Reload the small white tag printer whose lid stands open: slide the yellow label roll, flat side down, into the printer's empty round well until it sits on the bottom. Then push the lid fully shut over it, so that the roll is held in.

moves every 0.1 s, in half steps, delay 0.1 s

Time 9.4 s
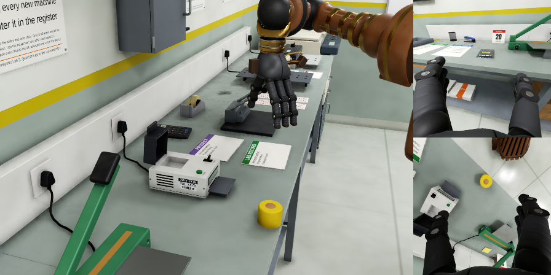C523 R542585502500600500545500411126t500425645i523574647m500574647r477574647e579536579 L547641325401507508509509599126t500576645i523426647m500426647r477426647e679629363

hold
R500494500 L500494500
R500484500e500484500 L500484500e500484500
R502470500e496484500 L502470500e500468502
R502458500e500456500 L502458502e500460500
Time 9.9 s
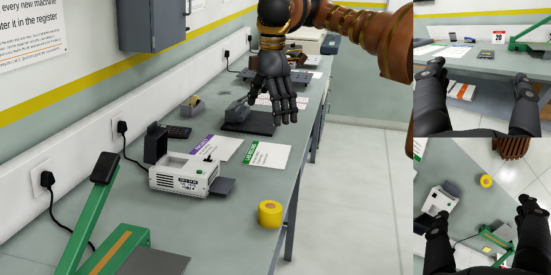C523 R542583502500600500545500411126t500425645i523574647m500574647r477574647e579533579 L547639325401507508509509599126t500576645i523426647m500426647r477426647e679628363

R500448500e508418499 L500448502e502458498
R500448500e506426499 L500448500e502458498
R502456498e502454500 L502456498e500458498
R500460498e500460500 L500460498e500460500
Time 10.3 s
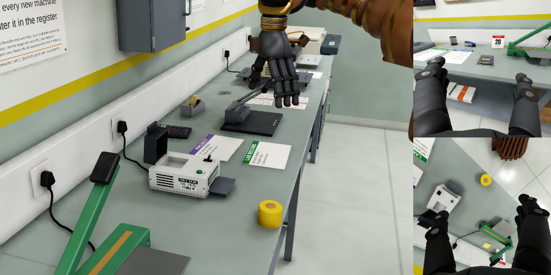C523 R543572502500600500545500411126t500425645i523574647m500574647r477574647e580520579 L547628325401507508509509599126t500576645i523426647m500426647r477426647e679618363

R498460500e500460500 L500460500e500460500
R500460502e500462500 L500460502e500460500
R502462500e498466500 L500462502e500460500
R502460500e498464500 L500460500e500460500
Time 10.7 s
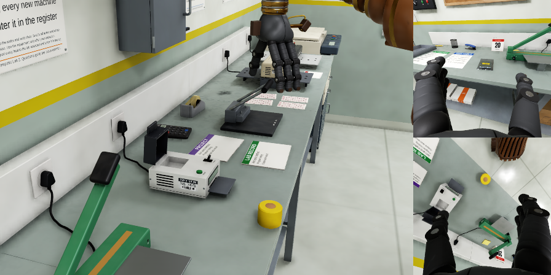C523 R542563502500600500545500411126t500425645i523574647m500574647r477574647e580511579 L547619325401507508509509599126t500576645i523426647m500426647r477426647e680609363

R500462500e498472500 L502462500e500460500
R500472500e492498501 L500472500e498460502
R500486500e494508501 L500488500e498478502
hold
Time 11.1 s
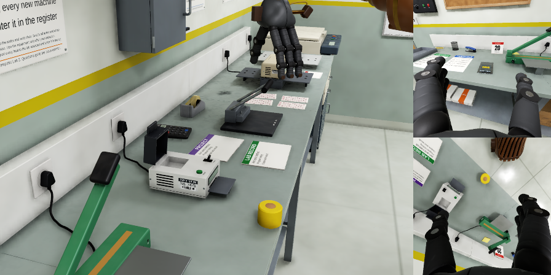C523 R543556502500600500545500411126t500425645i523574647m500574647r477574647e579506579 L547612325401507508509509599126t500576645i523426647m500426647r477426647e679600363

hold
hold
hold
Rt500503500i500498500m500498500r500498500
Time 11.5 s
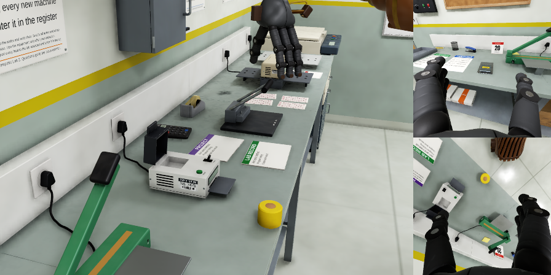C523 R542556502500600500545500411126t500425645i523574647m500574647r477574647e579507579 L547612325401507508509509599126t500576645i523426647m500426647r477426647e679600363

Rt500499498i500499499m500499499r500495501
Rt500500498i500498499m500498499r500480505
R500500500t500501499i500497500m500497500r500480505
Rt500504500i500495500m500495500r500480503
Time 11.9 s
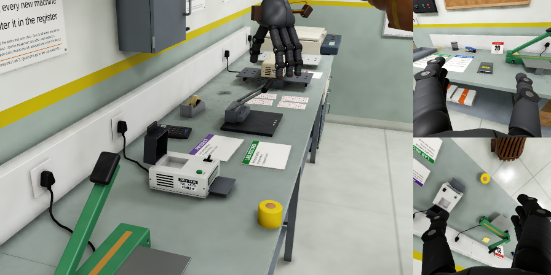C523 R542556502500600500545500411126t500426644i523571646m500571646r477562650e579507579 L547612325401507508509509599126t500576645i523426647m500426647r477426647e679600363

Rt500505501i500494501m500494501r500480502
Rt500506500i500494500m500494500r500480500
Rt500506500i500494500m500494500r500480499
Rt500508500i500494500m500494500r500481498
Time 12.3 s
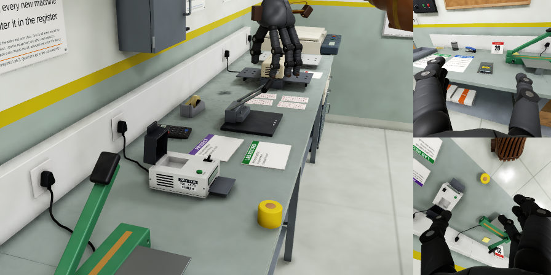C523 R543556502500600500545500411114t500432645i523564647m500564647r477537652e579506579 L547612325401507508509509599126t500576645i523426647m500426647r477426647e679600363

Rr500481497
Rr500481495
Rr500482494
R500500500r500482493
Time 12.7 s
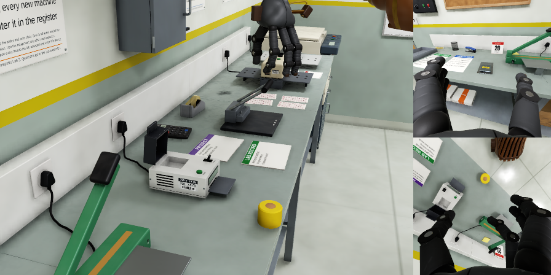C523 R542556502500600500545500411104t500438645i523559647m500559647r477513648e579506579 L547612325401507508509509599126t500576645i523426647m500426647r477426647e679600363

R500508496496504496500t500501500r500483492
R501520490493510491500r500484491e496500498
R498540484488522483500r500485490e494506497
R495558477481532474500r500487490e490516499
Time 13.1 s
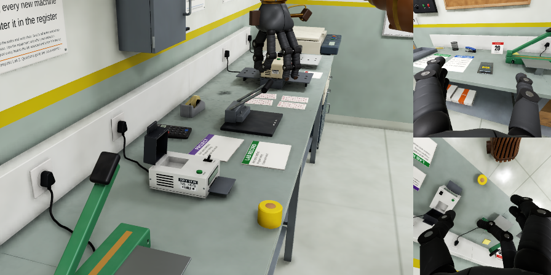C523 R543559500505600496539494408103t500439645i523559647m500559647r477493638e579506579 L547612325401507508509509599126t500576645i523426647m500426647r477426647e679600363

R493572471477540469500r500491492e490520497
R493580469478548467500r500494493e492514499
R493582469478550467500r500497494e496520500
R493580469475552469500r500498494e496524500 Le500500500
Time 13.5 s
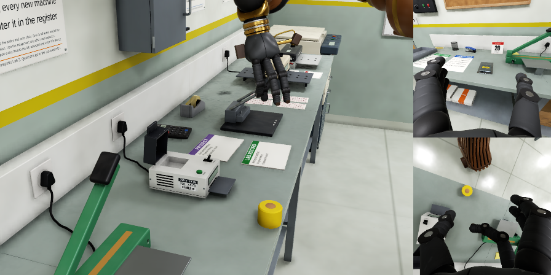C523 R542576494524594475503473404103t500439645i523559647m500559647r477482628e577509578 L547612325401507508509509599126t500576645i523426647m500426647r477426647e679600363

R493578469475554471500r500498494e500534502
R493578473477554475500r500498494e500530502
R495576473476552477500r500498494e504526502
R497570473476552479500r500498494e502516502
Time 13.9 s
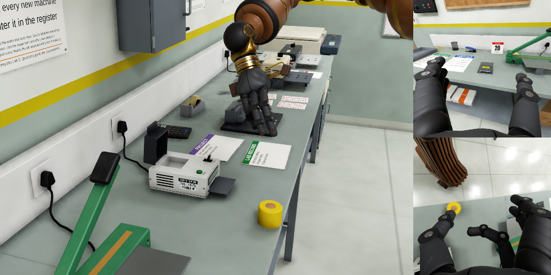C523 R541594487528580447459461418103t500439645i523559647m500559647r477479620e576515578 L547612325401507508509509599126t500576645i523426647m500426647r477426647e679600363

R501568474476554481500r500499494e502512500
R504566478476556483500r500499494e517534510
R508558483476554485500r500500494e530546516
R511548489479550488500r500500494e542554519
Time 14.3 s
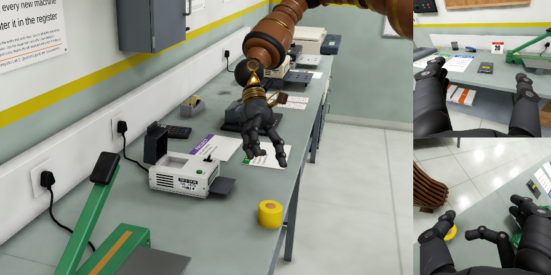C523 R541609482512565425424457451103t500439645i523559647m500559647r477477612e578520579 L547612325401507508509509599126t500576645i523426647m500426647r477426647e679600363

R515544494481550488500r500500494
R519544496481554488500r500500494
R520542500481558488500r500500494
R522538504483562486500r500501494
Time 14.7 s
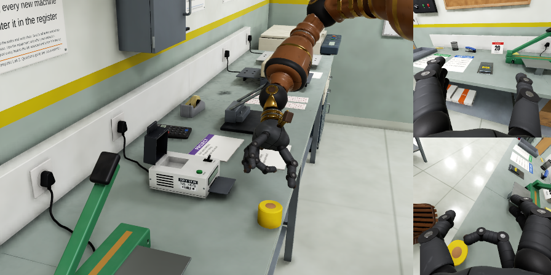C523 R543619480485553417408461492103t500439645i523559647m500559647r477477604e591534584 L547612325401507508509509599126t500576645i523426647m500426647r477426647e679600363

R523532509485560486500r500501494
R519526510489552489500
R517520514493548489500
R516518516493550489500
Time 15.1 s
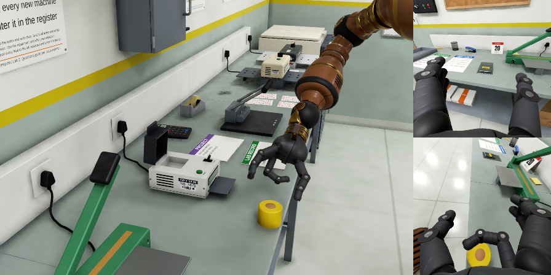C523 R547625483454548425411472536103t500439645i523559647m500559647r477478598e613549585 L547612325401507508509509599126t500576645i523426647m500426647r477426647e679600363

R520518520491558487500
R519516524492562485500
R519516526492562485500
R519516528494562485500
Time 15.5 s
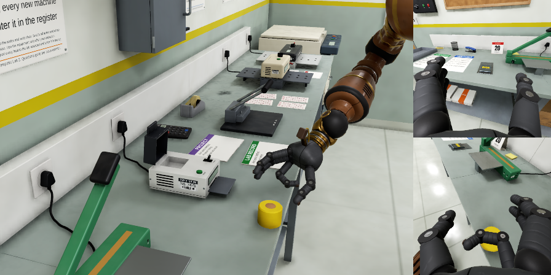C523 R551629488431550448433484573103t500439645i523559647m500559647r477478597e637561579 L547612325401507508509509599126t500576645i523426647m500426647r477426647e679600363

R519516528494562483500
R521516527494562481500
R523516525494562481500
R528516519494558481500
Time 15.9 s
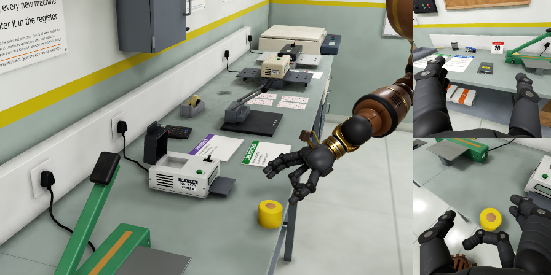C523 R555633495421559482474494596103t500439645i523559647m500559647r477478597e662573561 L547612325401507508509509599126t500576645i523426647m500426647r477426647e679600363

R529514511494550481500
R525512507496538483500
R518508504497524490500
R508504503499514494500
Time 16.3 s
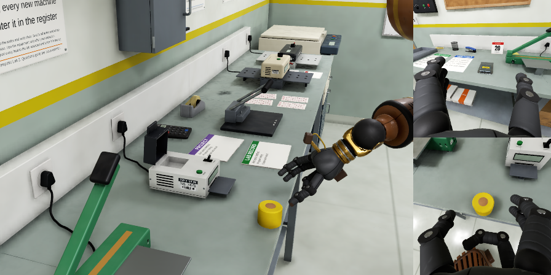C523 R561637498427568506507500600103t500439645i523559647m500559647r477478597e676580538 L547612325401507508508509599126t500576645i523426647m500426647r477426647e679600363

hold
hold
hold
R492510501
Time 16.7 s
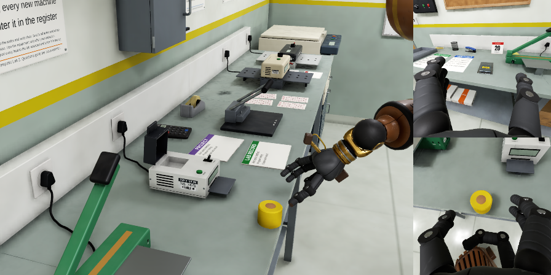C523 R562637498429570509512500599103t500439645i523559647m500559647r477478597e678582533 L547612325401507508509509599126t500576645i523426647m500426647r477426647e679600363

R482524502
R470538501
R464546502
R465544504
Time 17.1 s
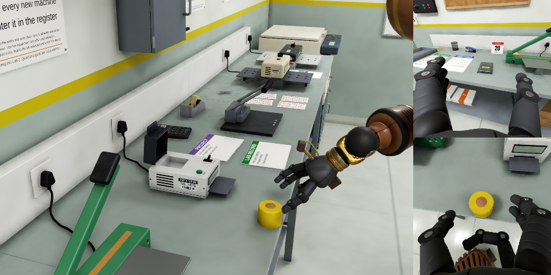C523 R557643499429570509511500599103t500439645i523559647m500559647r477478597e673585535 L547612325401507508509509599126t500576645i523426647m500426647r477426647e679600363

R470538503
R478530501
R486522502498500502500
R492512501
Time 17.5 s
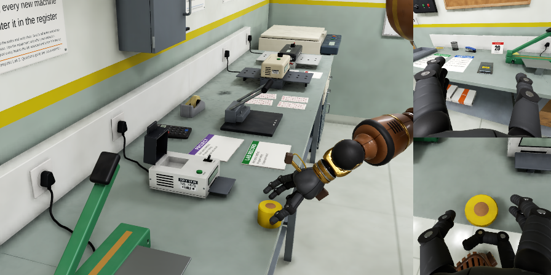C523 R551652499429569508512500599103t500439645i523559647m500559647r477478597e665589536 L547612325401507508509509599126t500576645i523426647m500426647r477426647e679600363

hold
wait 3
Rt500511501m500492500
Rt500522500m500481501
Rm500481501
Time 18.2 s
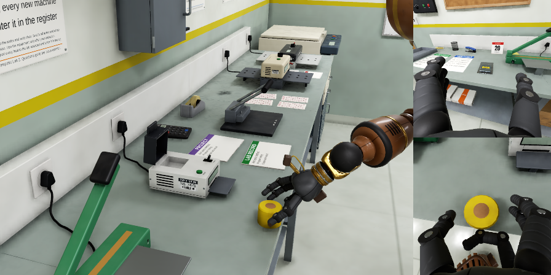C523 R550653499428569508511501599099t500441645i523559647m500557647r477478597e663590536 L547612325401507508509509599126t500576645i523426647m500426647r477426647e679600363

Rm500482500
Rm500484500
Rm500485499
Rt500503500m500485499
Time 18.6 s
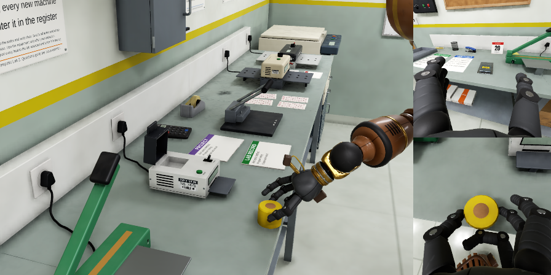C523 R550653499428569508511501599060t500459645i523559647m500536648r477478597e663590536 L547612325401507508509509599126t500576645i523426647m500426647r477426647e679600363

Rt500506500m500483497
Rt500509500m500482496
Rt500513500m500482496
Rt500516499
Rt500519498
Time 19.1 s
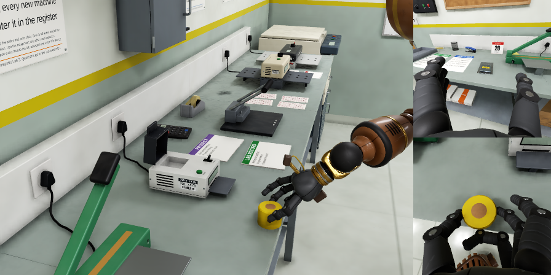C523 R550652499428569508511501599058t500457645i523559647m500532648r477478597e663590536 L547612325401507508509509599126t500576645i523426647m500426647r477426647e679600363

R500496502
R496476502
R490452503500502500500
R477430507502504500500
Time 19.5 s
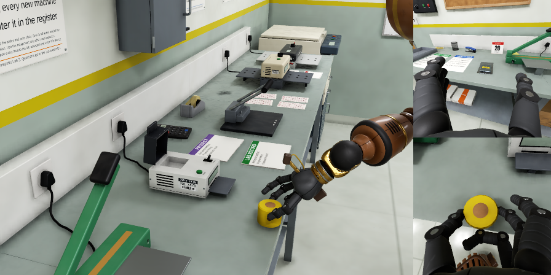C523 R550650499428569508511501599057t500460646i523559647m500535648r477478597e663589538 L547612325401507508509509599126t500576645i523426647m500426647r477426647e679600363

R462416514502506500500
R441422521500506498500
R424438530500506498500
R410462534500508500500
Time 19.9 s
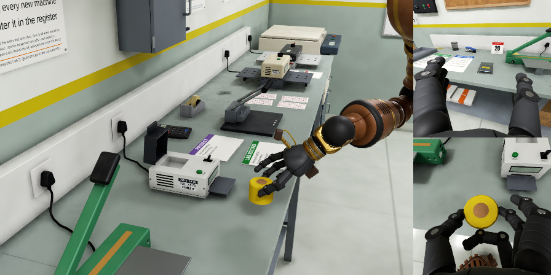C523 R542634502429569511515500599057t500460646i523559647m500535648r477478597e650589549 L548612325401507508509509599126t500576645i523426647m500426647r477426647e679600363

R403480537500508500500
R404490543500506500500
R408496548502506500500
R415498557502506500500
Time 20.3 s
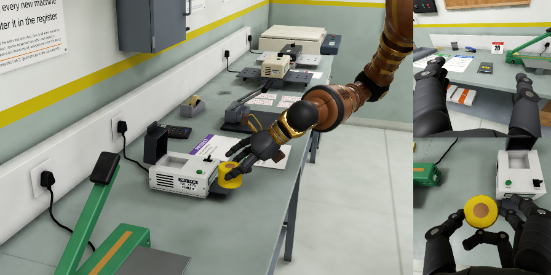C523 R521629511430570514520500598057t500460646i523559647m500535648r477478597e623583562 L547612325401507508509509599126t500576645i523426647m500426647r477426647e679600363

R420498565500506500500
R425500574500508500500
R432500581500508500500
R438498584500506500500
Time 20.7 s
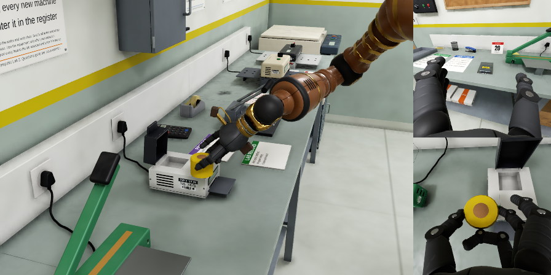C523 R502629526431570519526499597057t500460646i523559647m500535648r477478597e607573569 L547612325401507508509509599126t500576645i523426647m500426647r477426647e679600363

R444500586500506500500
R449504581500506500500
R452506571
R462512554502502502500
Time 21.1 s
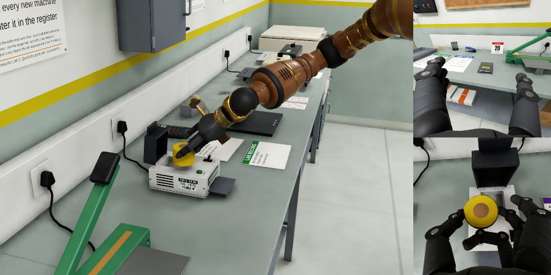C523 R489630544432570522530500595057t500460646i523559647m500535648r477478597e598563575 L547612325401507508509509599126t500576645i523426647m500426647r477426647e679600363

R474518535
R488512517500500500500
hold
hold
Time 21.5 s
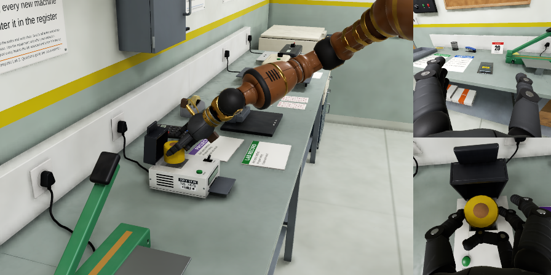C523 R483633553432570522531500595057t500460646i523559647m500535648r477478597e596564573 L547612325401507508509509599126t500576645i523426647m500426647r477426647e679600363

hold
R502500500
R502502500
R502504498
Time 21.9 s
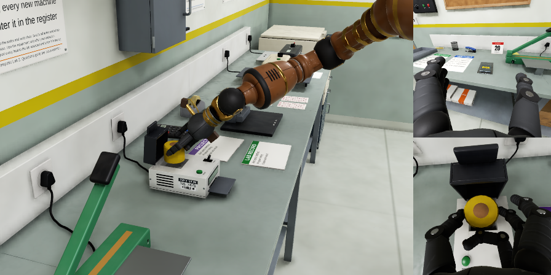C523 R483633553432570522531499595057t500460646i523559647m500535648r477478597e596564573 L547612325401507508509509599126t500576645i523426647m500426647r477426647e679600363

R502506498
R502506498
R502506500
R500508500
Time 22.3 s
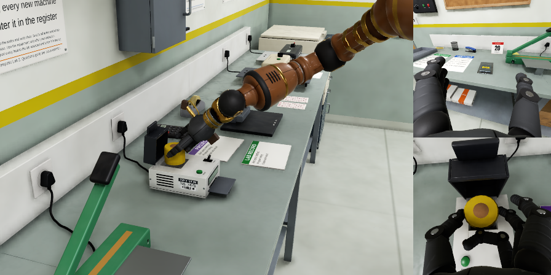C523 R483634553432570522531500595057t500460646i523559647m500535648r477478597e597565573 L547612325401507508509509599126t500576645i523426647m500426647r477426647e679600363

R500510500
R500510500
R502510500
R502508500
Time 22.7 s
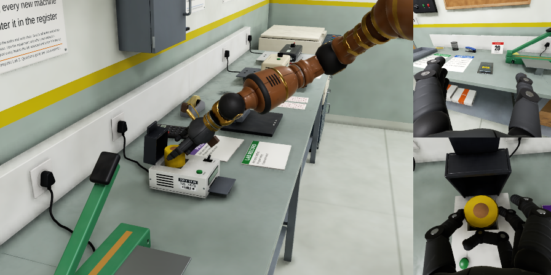C523 R483636553432570523531499595057t500460646i523559647m500535648r477478597e597568571 L547612325401507508509509599126t500576645i523426647m500426647r477426647e679600363

R500508500
R500510500
R502510500
R500510500
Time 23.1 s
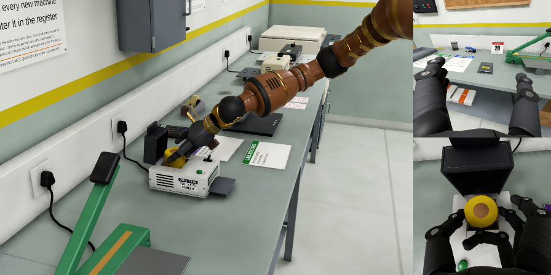C523 R483639553432570522531500595057t500460646i523559647m500535648r477478597e598570570 L547612325401507508509509599126t500576645i523426647m500426647r477426647e679600363

R500510500
R500508500
R502508500
R500498500
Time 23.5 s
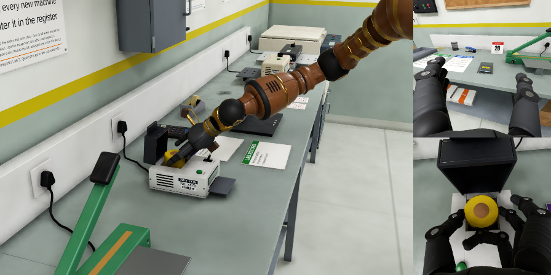C523 R483640553432569522531499595057t500461645i523559647m500536648r477478597e598571568 L547612325401507508509509599126t500576645i523426647m500426647r477426647e679600363

hold
hold
R502500500
hold
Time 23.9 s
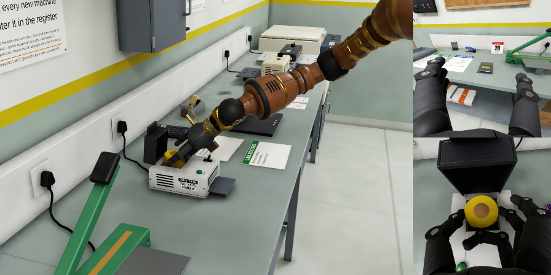C523 R483640553432570522531500595057t500461645i523559647m500536648r477478597e598571569 L547612325401507508509509599126t500576645i523426647m500426647r477426647e679600363

hold
Rt500482500m500516500
Rt500472497m500519500
Rt500471495m500519499
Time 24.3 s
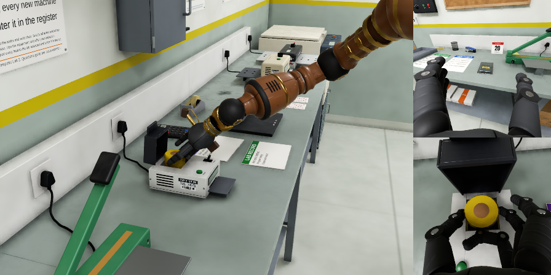C523 R483640553432570522531500595060t500460646i523559647m500537649r477478597e598571569 L547612325401507508509509599126t500576645i523426647m500426647r477426647e679600363

Rt500486498m500514498
Rt500502500m500504498
Rt500509502m500500499
Rm500497500
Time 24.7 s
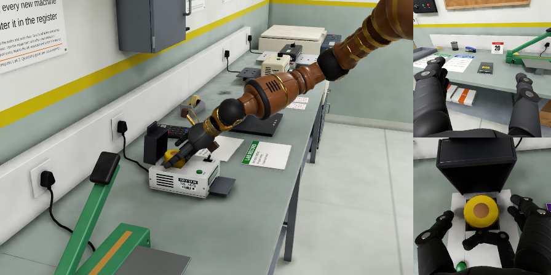C523 R483640553432570522531499595103t500437643i523559647m500557647r477478597e598571569 L547612325401507508509509599126t500576645i523426647m500426647r477426647e679600363

Rt500506501m500498500
hold
hold
R504480500
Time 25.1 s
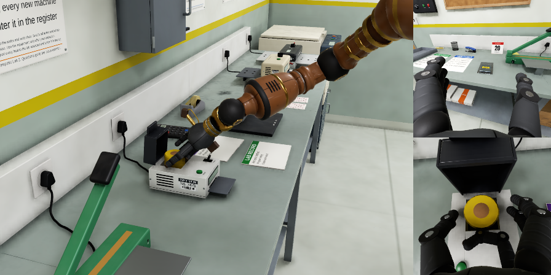C523 R483640553432570522531499595092t500445645i523559647m500554647r477478597e598571569 L547612325401507508509509599126t500576645i523426647m500426647r477426647e679600363

R506456497498500498500
R503430492499500494500
R496414485497502494500
R479408475497502494500
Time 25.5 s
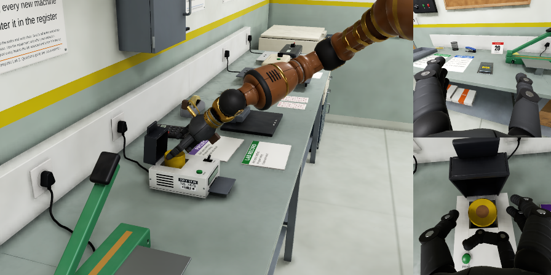C523 R484631552433571522531500595091t500446645i523559647m500554647r477478597e596562574 L547612325401507508509509599126t500576645i523426647m500426647r477426647e679600363

R461412469499500492500
R442426475499500494500
R429446486498500496500
R420470497
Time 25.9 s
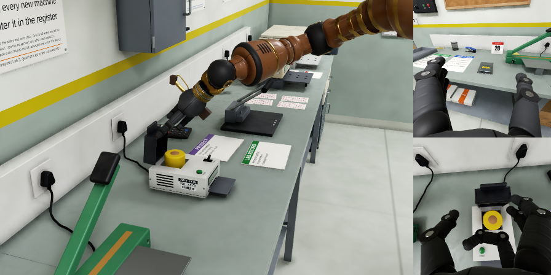C523 R476613546437575521532500595091t500446645i523559647m500554647r477478597e587555574 L547612325401507508509509599126t500576645i523426647m500426647r477426647e679600363

R417490505
R427506506
R445516504
R474530501
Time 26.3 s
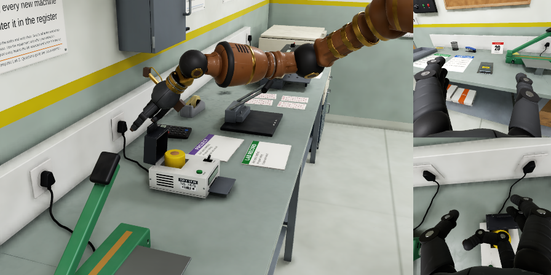C523 R458610546438576520531500595091t500446645i523559647m500554647r477478597e577568558 L547612325401507508509509599126t500576645i523426647m500426647r477426647e679600363

R500538500
R525528495
R541510491
R552498486
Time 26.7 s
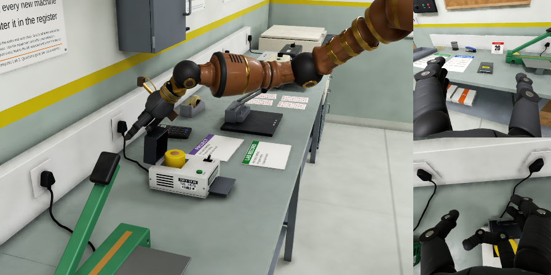C523 R457616546438575521531500595091t500446645i523559647m500554647r477478597e576572554 L547612325401507508509509599126t500576645i523426647m500426647r477426647e679600363

R559496481
R563500479m500501499
R563506479
R559514481
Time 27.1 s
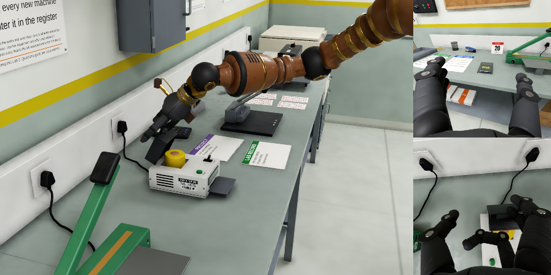C523 R469616542437575521532500595091t500446645i523559647m500554647r477478597e585569564 L547612325401507508509509599126t500576645i523426647m500426647r477426647e679600363

R556520482
R554528484
R548532485m500500501
R538532486
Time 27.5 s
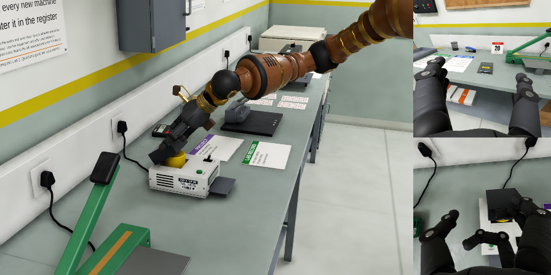C523 R482620538437575521532500595091t500446645i523559647m500555646r477478597e591566570 L547612325401507508509509599126t500576645i523426647m500426647r477426647e679600363

R529528489
R523524493m500499500
R515520496
R510516497
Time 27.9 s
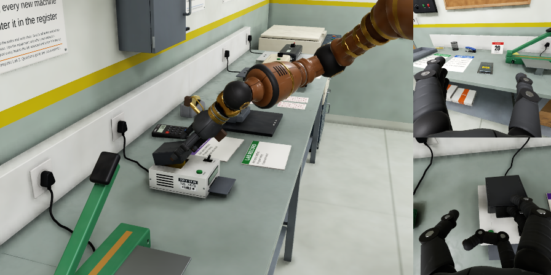C523 R489627535437575521532500595092t500446645i523559647m500555647r477478597e596569570 L547612325401507508509509599126t500576645i523426647m500426647r477426647e679600363

R508514497
R506510499
R504508498
R504508498
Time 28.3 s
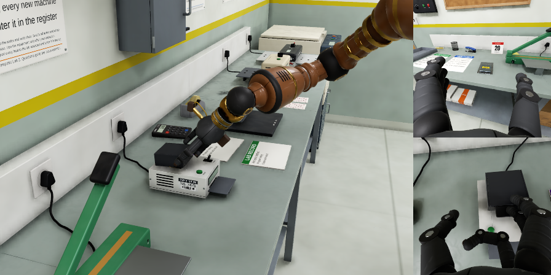C523 R491630535437575521532500595091t500446645i523559647m500554647r477478597e598571569 L547612325401507508509509599126t500576645i523426647m500426647r477426647e679600363

R502508500
R502508500
R502506498
hold
